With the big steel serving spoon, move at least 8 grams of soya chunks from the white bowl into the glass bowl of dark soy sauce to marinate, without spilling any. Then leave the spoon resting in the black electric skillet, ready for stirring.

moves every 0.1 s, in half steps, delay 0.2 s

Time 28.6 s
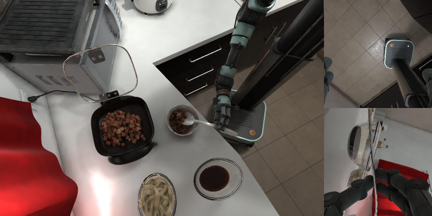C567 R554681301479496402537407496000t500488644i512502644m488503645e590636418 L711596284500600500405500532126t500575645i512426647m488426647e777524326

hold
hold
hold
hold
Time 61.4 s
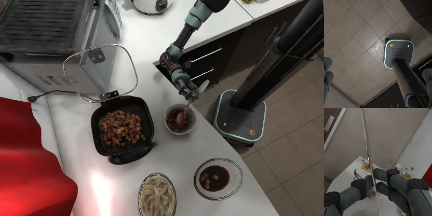C567 R525660328542486410425438474000t500488644i512501643m488503645e547616419 L711596285500600500405500532126t500575645i512426647m488426647e777524326

R533534499488504539500
R533536497488504539500
R529536495488504539500
R529538495489504540500
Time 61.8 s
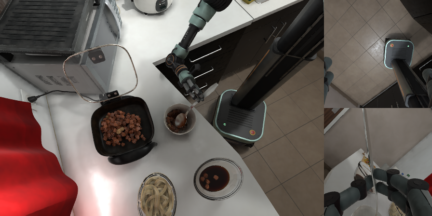C567 R533667329543490410445419482000t500488644i512501643m488503645e551619420 L711596284500600500405500532126t500575645i512426647m488426647e777524326

R527534498488504539500
R527530502486502538500
R528524508486502538500t500517492m500491495
R531520514485500540500
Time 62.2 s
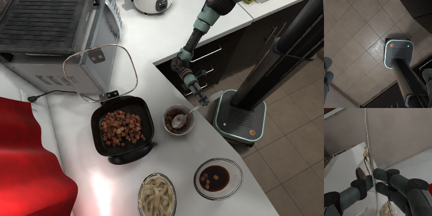C567 R539675328543494410469405492000t500488644i512501643m488502645e555623419 L711596284500600500405500532126t500575645i512426647m488426647e777524326

R534516517483500539500
R533514515483500539500
R526518511484500537500
R518520509484500537500
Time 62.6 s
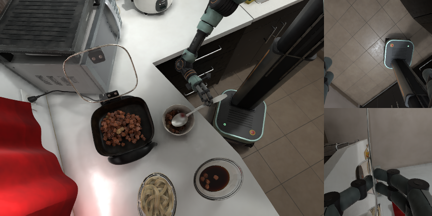C567 R545679330544495410495400503000t500488644i512501643m488502645e559624421 L711596284500600500405500532126t500575645i512426647m488426647e777524326

R505514503484500537500
R498508503485498536500
R494498501491498525500
R496494500495500516500
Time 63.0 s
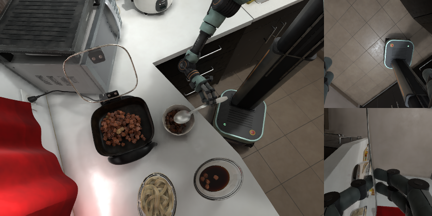C567 R548683331545497411522403514000t500488644i512501643m488502645e560625420 L711596284500600500405500532126t500575645i512426647m488426647e777524326

R497494501
hold
hold
hold
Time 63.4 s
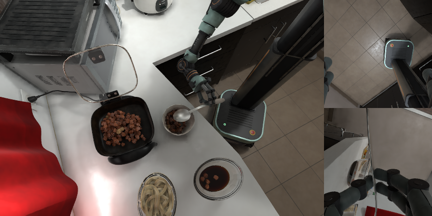C567 R547682331545498411531407518000t500488644i512501643m488502645e559625420 L711596284500600500405500532126t500575645i512426647m488426647e777524326

R495488497500502500500m500492496
R486474492504506498500
R467454482509512496500
R450438471514518492500
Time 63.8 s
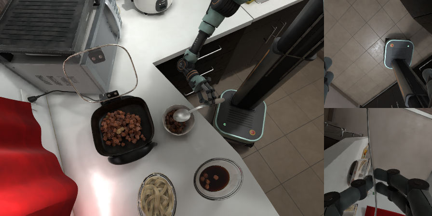C567 R546681330544498410531406517000t500488644i512501643m488502645e558623422 L711596284500600500405500532126t500575645i512426647m488426647e777524326

R433432461518522490500
R427440455520526487500
R420452451522530488500
R417462449523530486500
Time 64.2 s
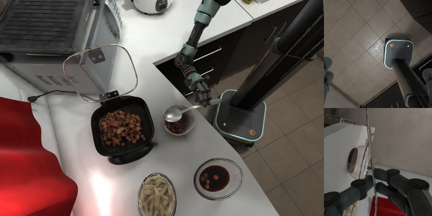C567 R534669324533507406526404502000t500488644i512501643m488502645e548611428 L711596285500600500405500532126t500575645i512426647m488426647e777524326

R415470448525530487500
R416474446525530487500
R416480446525530487500
R418484450522530488500
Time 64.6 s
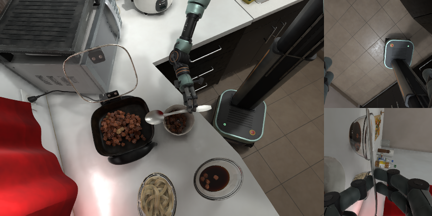C567 R517662312514521403515403481000t500488644i512501643m488503645e538602425 L711596284500600500405500532126t500575645i512426647m488426647e777524326

R430488457520526491500
R444492465516520493500
R452494471513518494500
R456494473511518493500
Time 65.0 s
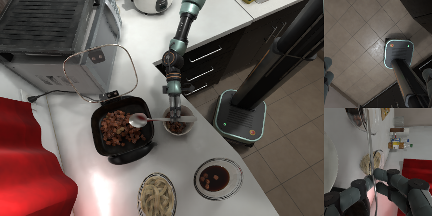C567 R501660303499535406503406465000t500488644i512501643m488503645e535602418 L711596284500600500405500532126t500575645i512426647m488426647e777524326

R459492475511516493500
R457494474513516494500
R457496474513516494500
R452496471514518492500
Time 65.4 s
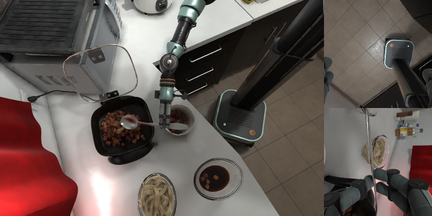C567 R491660297490543410494410458000t500488644i512501643m488503645e535606412 L711596284500600500405500532126t500575645i512426647m488426647e777524326

R443496467518520490500
R433498464520522491500
R434510466517522492500
R442526476514518492500
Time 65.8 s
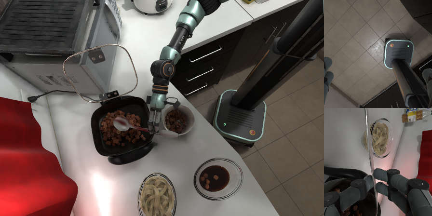C567 R480659290482553417482416449000t500488644i512501643m488503645e535611400 L711596284500600500405500532126t500575645i512426647m488426647e777524326

R459546494509510494500
R472554507
R485552512502502501500
R492538509
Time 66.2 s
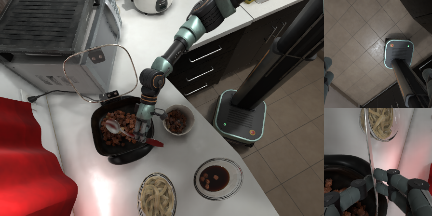C567 R469667286478561424472421445000t500488644i512501643m488503645e537615386 L711596284500600500405500532126t500575645i512426647m488426647e777524326

R497524505
R499512502
hold
R501500503
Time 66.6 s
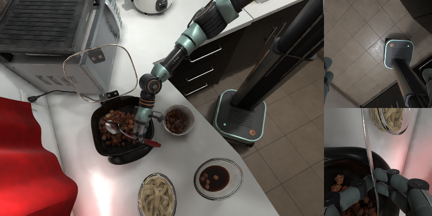C567 R467674287477561424473421445000t500488644i512501643m488503645e538616382 L711596285500600500405500532126t500575645i512426647m488426647e777524326

hold
hold
hold
hold
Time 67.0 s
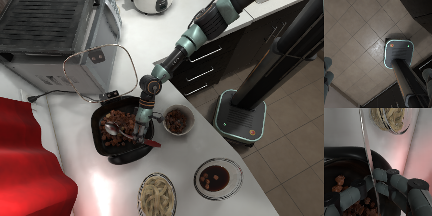C567 R467675287477561424473421445000t500488644i512501643m488503645e538616382 L711596284500600500405500532126t500575645i512426647m488426647e777524326

hold
Rt500509496i500491495m500495498
Rt500501500i500499500m500499500
Rt500499500i500501500m500501500
